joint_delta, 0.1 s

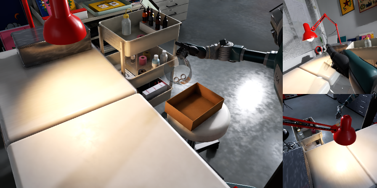R joints -42 27 39 105 133 -34 -40, 358 -408 802, 66 61 -44, 75 -53 40, 0, tips 65 95 79, 23 47 64, 5 48 62, -12 46 59, -29 47 66. Torso joints 623. Camera 366 511 1387, 12 -75 -65, -99 -17 1

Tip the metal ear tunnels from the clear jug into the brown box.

R480493562443513421435500t499501500i500501498m500501498r500501498l500500499
